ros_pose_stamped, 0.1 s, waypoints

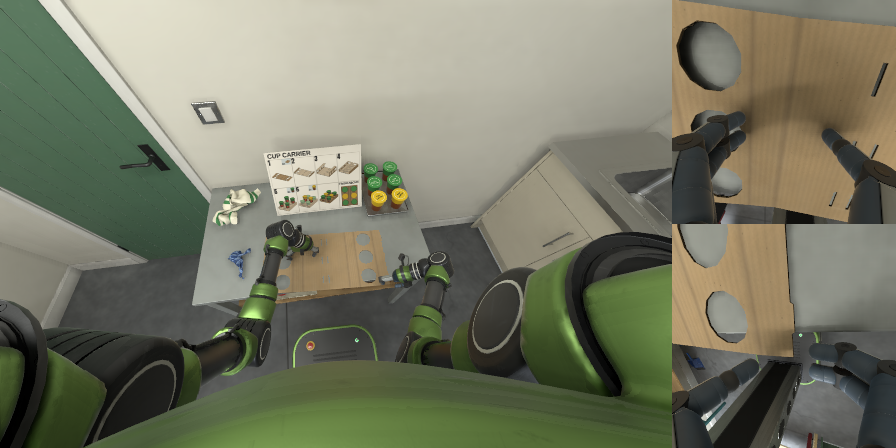R 325 -249 790, 0 36 -93, -1 -93 -36, 48, tips 0 -33 129, 12 32 131, -12 32 131. L 481 100 805, 1 11 -99, 0 -99 -11, 83, tips 0 51 146, 12 -50 147, -12 -50 147. Base. Head -6 60. Camera 98 -8 1716, 50 -5 -87, -10 -99 0
right_pose: {position: {x: 0.3248, y: -0.2493, z: 0.7899}, orientation: {x: -0.983, y: 0.007, z: 0.000, w: 0.183}}
right_gripper: {position: 0.0476}
right_thumb: {thumb_x: 0.0000, thumb_y: -0.0330, thumb_z: 0.1294}
right_index: {index_x: 0.0115, index_y: 0.0318, index_z: 0.1307}
right_middle: {middle_x: -0.0115, middle_y: 0.0316, middle_z: 0.1307}
left_pose: {position: {x: 0.4811, y: 0.0998, z: 0.8046}, orientation: {x: -0.999, y: -0.001, z: -0.007, w: 0.054}}
left_gripper: {position: 0.0834}
left_thumb: {thumb_x: 0.0000, thumb_y: 0.0509, thumb_z: 0.1457}
left_index: {index_x: 0.0115, index_y: -0.0496, index_z: 0.1471}
left_middle: {middle_x: -0.0115, middle_y: -0.0496, middle_z: 0.1467}
base: {forward: 0.0000, left: 0.0000, turn_left: 0.000}
head: {pan: -0.104, tilt: 1.046}

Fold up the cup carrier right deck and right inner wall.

right_pose: {position: {x: 0.3250, y: -0.2488, z: 0.7803}, orientation: {x: -0.981, y: 0.009, z: 0.001, w: 0.192}}
right_thumb: {thumb_x: 0.0000, thumb_y: -0.0333, thumb_z: 0.1302}
right_index: {index_x: 0.0115, index_y: 0.0320, index_z: 0.1307}
right_middle: {middle_x: -0.0115, middle_y: 0.0316, middle_z: 0.1301}
left_pose: {position: {x: 0.4742, y: 0.1018, z: 0.7965}, orientation: {x: -0.998, y: 0.006, z: 0.000, w: 0.070}}
left_gripper: {position: 0.0828}
left_thumb: {thumb_x: 0.0000, thumb_y: 0.0501, thumb_z: 0.1464}
left_index: {index_x: 0.0115, index_y: -0.0499, index_z: 0.1471}
left_middle: {middle_x: -0.0115, middle_y: -0.0500, middle_z: 0.1468}
base: {forward: 0.0000, left: -0.0001, turn_left: 0.000}
head: {pan: -0.119, tilt: 1.029}
